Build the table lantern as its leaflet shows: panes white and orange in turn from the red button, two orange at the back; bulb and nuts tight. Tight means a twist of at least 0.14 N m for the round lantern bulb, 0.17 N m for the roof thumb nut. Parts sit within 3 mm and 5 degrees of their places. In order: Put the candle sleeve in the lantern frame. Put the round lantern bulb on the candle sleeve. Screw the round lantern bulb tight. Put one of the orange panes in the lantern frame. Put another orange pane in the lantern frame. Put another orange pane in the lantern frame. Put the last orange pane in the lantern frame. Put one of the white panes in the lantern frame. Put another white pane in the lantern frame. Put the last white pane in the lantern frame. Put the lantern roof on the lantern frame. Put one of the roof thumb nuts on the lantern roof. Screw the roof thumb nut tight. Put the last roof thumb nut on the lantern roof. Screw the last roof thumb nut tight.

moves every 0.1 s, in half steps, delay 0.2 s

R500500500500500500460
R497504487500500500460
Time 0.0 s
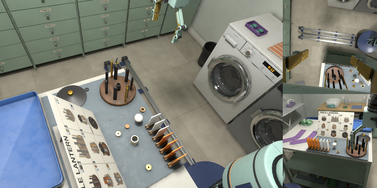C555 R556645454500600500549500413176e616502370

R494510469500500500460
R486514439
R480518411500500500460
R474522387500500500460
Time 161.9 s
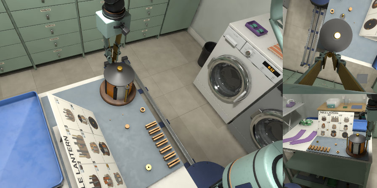C555 R493666419500600501417500444022e576523358

R501500496500580500500
R502500494500580500500
R502500494497580500500
R501500496497580500500
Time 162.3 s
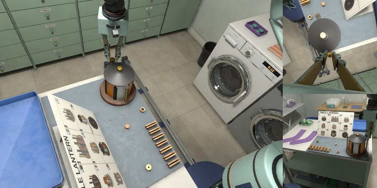C555 R493666419500600501400500502022e576523358

R501500496497580500500
R501500496500580500500
R501500496500580500500
R501500496498580499500
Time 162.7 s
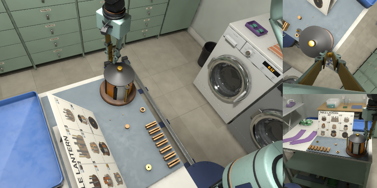C555 R493666419500600501420499560022e576523358

R501500496497578500500
R499500494499578502500
R501498493500580500500
R499498494498580499500
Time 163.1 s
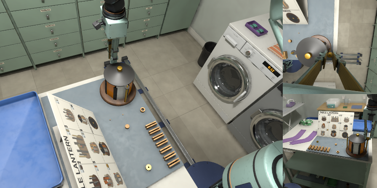C555 R493666419500600500470500595022e576524358

R501500496498580499500
R501500496497570500500
R501498496499538502500
R501498496500510500500
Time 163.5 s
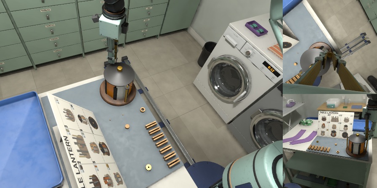C555 R493666419500600500530499595022e576524358

hold
R499500494498500499500
hold
hold
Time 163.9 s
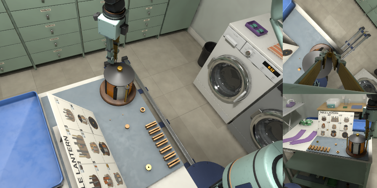C555 R493666419500600501540499592022e576523358

R500500500500500500500
hold
hold
hold
R500500500500500500500
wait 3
R500500497498468499514
R500500497498440499508
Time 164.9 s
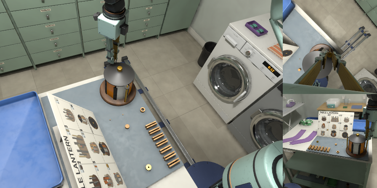C555 R493666419500600501541499591022e576523358

R499500494500432500500
R500500497500428500500
R500500500500422500500
R499500502500420500500
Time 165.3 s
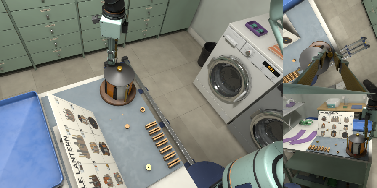C555 R493666418500600500506500600034e576524358

R498498499500420500500
R498498499500422500500
R500500500500422500500
R500500500500420500500
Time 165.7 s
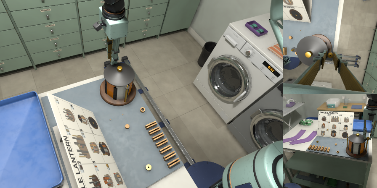C555 R493666418500600500447500585031e576524358

R500500500500420500500
R500500500500420500500
R500500500500420500500
R500502500500422500500
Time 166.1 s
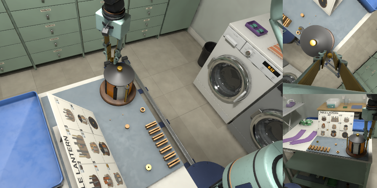C555 R493666418500600500408500539031e576523358

R500500500500422500500
R500500500500420500500
R500500500500420500500
R500500500500422500500
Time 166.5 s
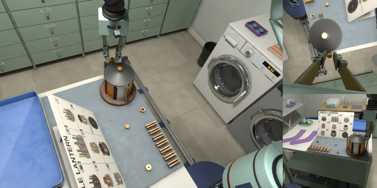C555 R493666418500600500402500478031e576523358

R500500500500422500500
R500500500500420500500
R500500500500420500500
R501500498500420500500
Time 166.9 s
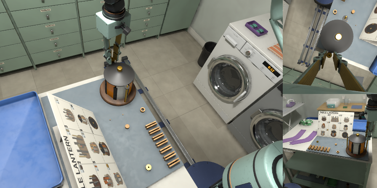C555 R493666418500600500433500426031e576523358

R501500498500420500500
R500500500500422500500
R499500502500422500500
R500500500500420500500
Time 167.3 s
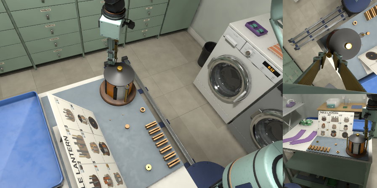C555 R493666418500600500489500401031e576523358

R500500500500420500500
R500500500500420500500
R501500498500420500500
R501500498500420500500
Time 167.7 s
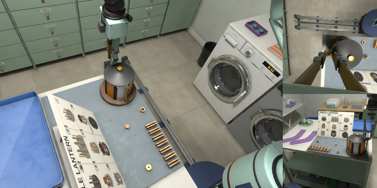C555 R493666419500600500549500413031e576524358

R500500500500422500500
R499500502500422500500
R499500502500420500500
R500498500500420500500
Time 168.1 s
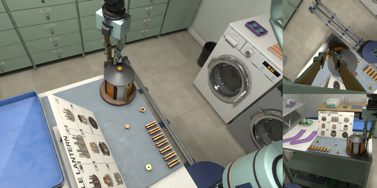C555 R493666418500600500590499457031e576524358

R500500500500422500500
R500500500500422500500
R500500500500420500500
R503500500500420500500
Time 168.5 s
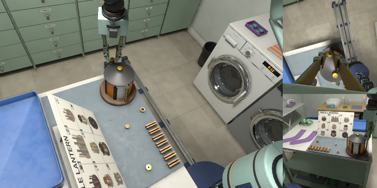C555 R493666418501600500598499517031e576524358

R502498501499446502500
R500500500499480502500
R500500500500496500500
hold
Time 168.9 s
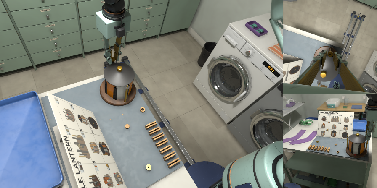C555 R493666418500600500575500566031e576523358

R499500502500502500488
hold
R499500502
R500500503500524500500
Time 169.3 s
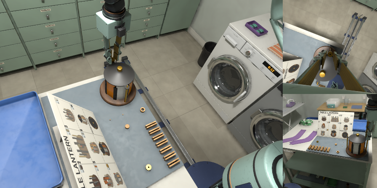C555 R493666418500600500574500567031e576523358

R499500502500558500500
R499500502500576500500
R499500502500582500494
R499500502500582500500
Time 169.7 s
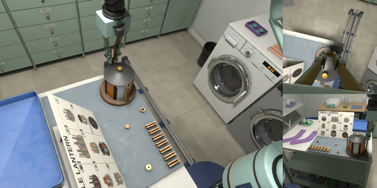C555 R493666419500600500586500550023e576524358

R500500503500582500500
R502500501500580500500
R502500501501580498500
R502500501501582498500
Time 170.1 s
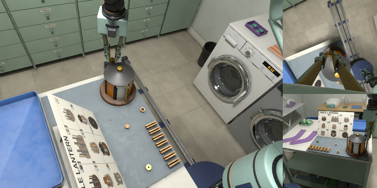C555 R493666419500600499600500490023e576524358

R502500501501582498500
R504500501500580500500
R503500500500580500500
R503500500500580500500
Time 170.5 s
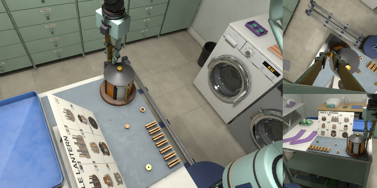C555 R492666419500600500575500434023e576524358

R503500500500580500500
R503500500500582500500
R503500500498582499500
R503500500498580499500
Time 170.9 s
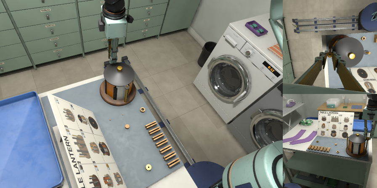C555 R493666419499600500523500403022e576524358

R503500500498580499500
R503500497498580499500
R503502497498580499500
R503502497500580500500
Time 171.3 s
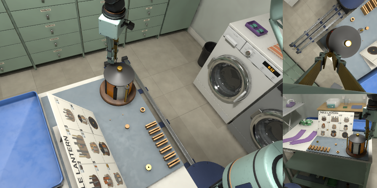C555 R493666419499600500462500407022e576524358

R501502498498580499500
R501502498498582499500
R503502497498582499500
R503500497500580500500
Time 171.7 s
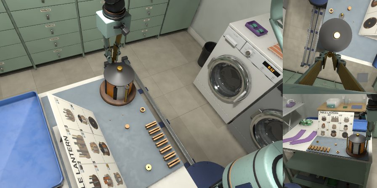C555 R493666419499600500416500446022e576524358

R503500497500580500500
R501500496500580500500
R500500497498580499500
R500500497498580499500
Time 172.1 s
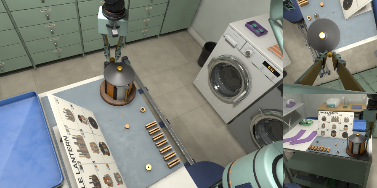C555 R493666419500600500400500506022e576524358

R500500497499580502500
R498500496500580500500
R500502497500580500500
R500502497500580500500
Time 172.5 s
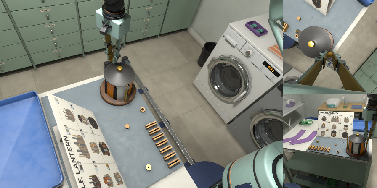C555 R493666419500600500422500562022e576524358

R500502497499580502500
R498502499499580502500
R498502499500580500500
R498502499500580500500
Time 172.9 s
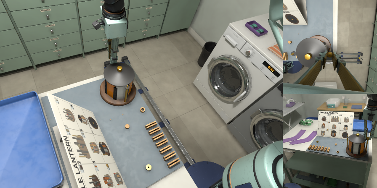C555 R493667419501600500472500596022e576524358

R498502499499578502500
R498502499500550503500
hold
R498502499500502500500
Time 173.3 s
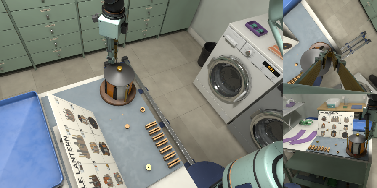C555 R493667419501600500533500594022e576524359

hold
hold
R498502499500464500515
R498502499500430500508
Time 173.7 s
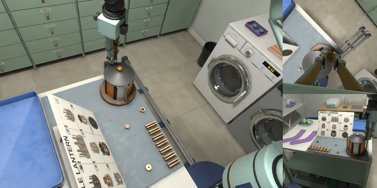C555 R493667419500600500540500592022e576524358

R500502497500420500500
R498502499500418500500
R498502499500418500500
R500502497500418500500
